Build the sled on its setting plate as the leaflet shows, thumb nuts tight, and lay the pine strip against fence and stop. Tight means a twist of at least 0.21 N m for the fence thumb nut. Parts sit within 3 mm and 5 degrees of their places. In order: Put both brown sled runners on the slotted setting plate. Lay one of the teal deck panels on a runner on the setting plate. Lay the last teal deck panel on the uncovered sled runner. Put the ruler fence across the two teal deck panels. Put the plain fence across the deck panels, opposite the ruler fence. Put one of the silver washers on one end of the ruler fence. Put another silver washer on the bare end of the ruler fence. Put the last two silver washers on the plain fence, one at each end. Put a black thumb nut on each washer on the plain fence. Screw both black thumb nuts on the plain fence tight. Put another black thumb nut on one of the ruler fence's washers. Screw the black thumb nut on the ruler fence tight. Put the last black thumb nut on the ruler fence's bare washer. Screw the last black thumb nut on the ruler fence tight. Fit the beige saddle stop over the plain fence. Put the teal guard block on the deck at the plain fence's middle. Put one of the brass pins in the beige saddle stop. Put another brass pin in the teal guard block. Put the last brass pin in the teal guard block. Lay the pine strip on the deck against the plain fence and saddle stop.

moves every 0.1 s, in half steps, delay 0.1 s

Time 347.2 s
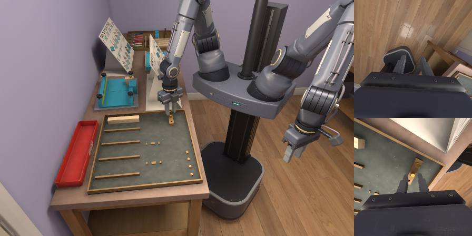C538 R494667470501600500580499560025e518534484 L598646381500600500410500457039e630530423

R501524502
hold
hold
R502500504
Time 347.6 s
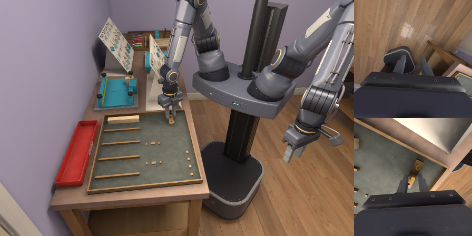C538 R493671470500600500580500560025e514538481 L598646381500600500410500457039e630530423

R502500504500500500482
hold
hold
hold
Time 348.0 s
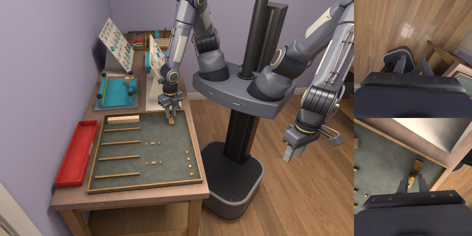C538 R494671470500600500580499560017e514538481 L598646381500600500410500457039e630530424

hold
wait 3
R498474501
R496448502
R495430503
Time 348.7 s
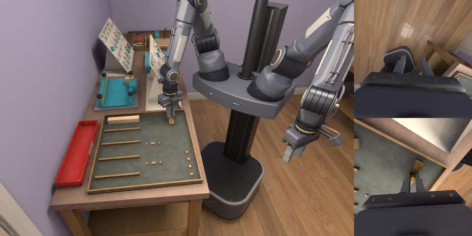C538 R493669470500600500580499560012e516536482 L598647381500600500410500457039e630530423

R488424504
R479420503
R472420503
R462418503
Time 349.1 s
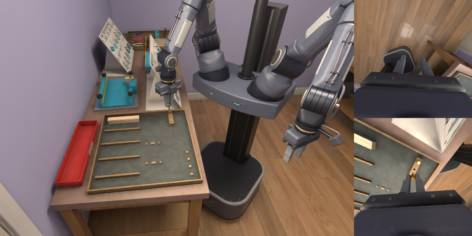C538 R491653470500600500580500560012e525527492 L598646381500600500410500457039e630530423

R449420505
R434424506e499488530
R423432507500498500500e487494518
R414438511
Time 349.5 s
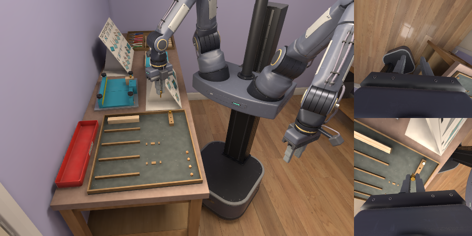C538 R480636471501600500580500560012e527522501 L598646381500600500410500457039e630530423

R405446520
R404456536
R409466550
R419480567501498502500
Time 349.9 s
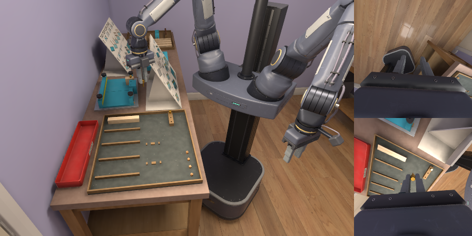C538 R461624475501600500580499561012e519523504 L598647381500600500410500457039e630530423

R429496582
R442512595498498501500
R456522600
R467530601
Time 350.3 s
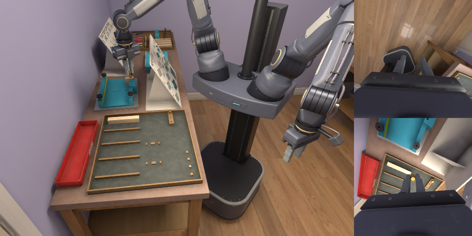C538 R445623491501600500579500562012e510524509 L598646381500600500410500457039e630530424

R476536601501498502500
R482540603
R484542604
R484544604
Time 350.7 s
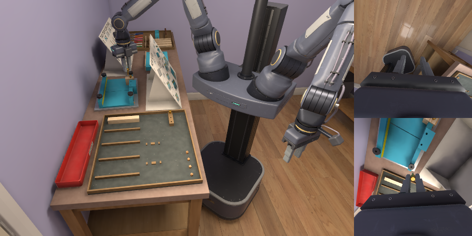C538 R439631513500600500578500563012e502526516 L598646381500600500410500457039e630530424

R486544598
R487552591
R487562582500498500500
R492564551
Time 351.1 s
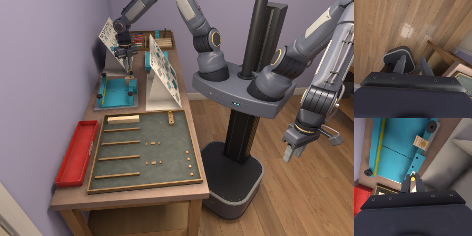C538 R435642535500600500578500562012e492530521 L598646381500600500410500457039e630530423

R499558525
R502534508
hold
hold
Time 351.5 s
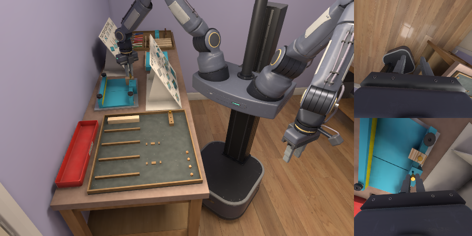C538 R434653542501600500577500563012e483537522 L598646381500600500410500457039e630530423

hold
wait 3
R502498499
hold
R503498501
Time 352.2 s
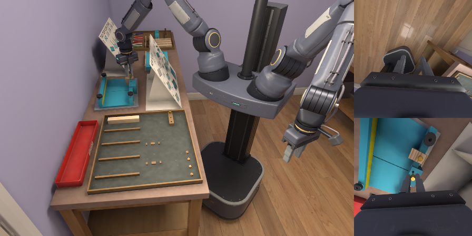C538 R434653541500600500578500563012e483537522 L598646381500600500410500457039e630530423

hold
hold
R503502501
R503506501
R503508501503500501500
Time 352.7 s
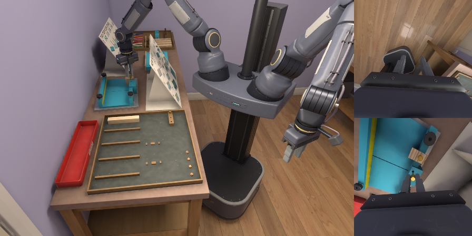C538 R434654541500600500578500563012e483537522 L598646381500600500410500457039e630530423

R501508502
R501510502
R501510502
R501510502
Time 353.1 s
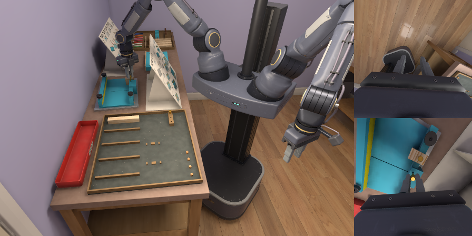C538 R434656541500600501578499563012e482538522 L598646381500600500410500457039e630530423

R503508501
R503508501
R501510502
R501510502
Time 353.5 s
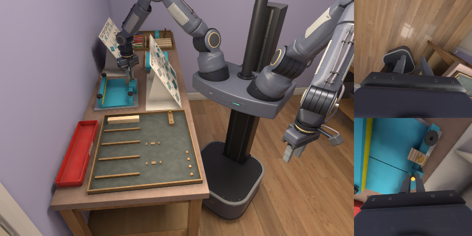C538 R434658542500600501577499563012e481539521 L598646381500600500410500457039e630530423

R500510500
R503510501
R501510502
R501508502
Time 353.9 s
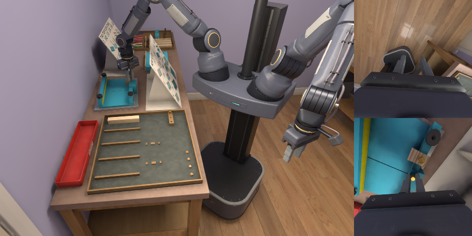C538 R434661541500600501578500563012e479541521 L598646381500600500410500457039e630530423

R501508502
R503506501
R501498502
hold
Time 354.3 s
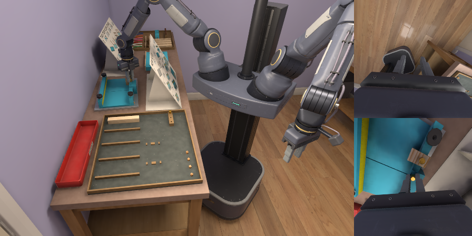C538 R434662541500600501577500563012e478542521 L598646381500600500410500457039e630530423

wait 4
R503500501500500500514
R503500501500500500510
hold
hold
hold
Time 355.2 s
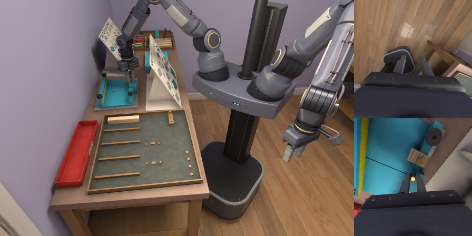C538 R434662541500600501578499563022e478541521 L598646381500600500410500457039e630530423

R501498502
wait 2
R503474501
R503452496500502500503
R506444477500504500500
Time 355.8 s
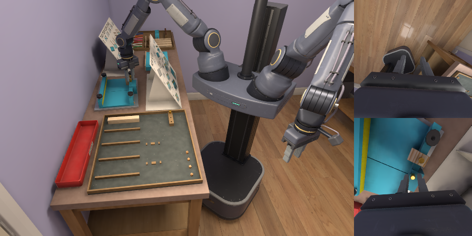C538 R434658541500600501578499563022e479540521 L598646381500600500410500457039e630530423

R511454450500506500500
R514476424500510500500
R517498409500512500500
R519508399500514500500
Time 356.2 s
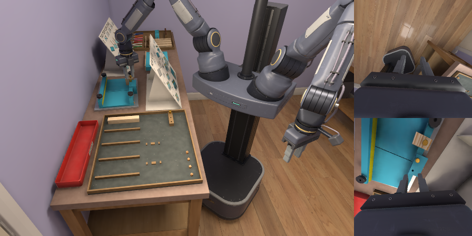C538 R436651529500600501581500558025e487535517 L598646381500600500410500456039e630530423

R518508402500512500500
R518510397498512501500
R519510399498514501500
R520508401499514498500
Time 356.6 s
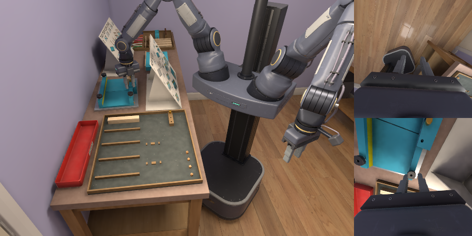C538 R440653507500600501587500550025e491535505 L598646381500600500410500457039e630530423

R521508398499512498500
R525510401500514500500
R534510407498516501500
R550510415498516501500
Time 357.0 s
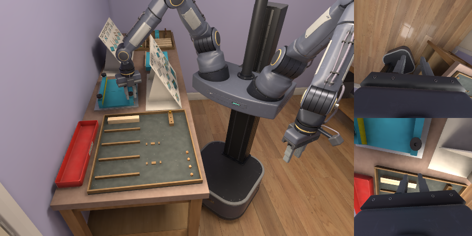C538 R445655485500600501591499540025e497539491 L598646381500600500410500457039e630530424

R565510428500518500500
R580508449500518500500
R593508472498518501500
R600506495497518499500
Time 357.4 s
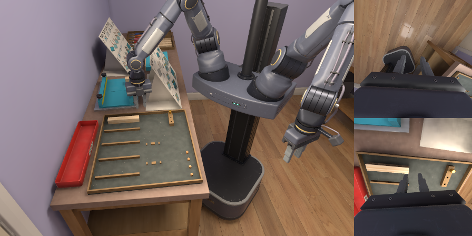C538 R461658471500600501596500528025e508539482 L598646381500600500410500457039e630530424

R599504516499516498500e556478501
R598504527500514500500
R593504534500512500500
R579504533500510500500
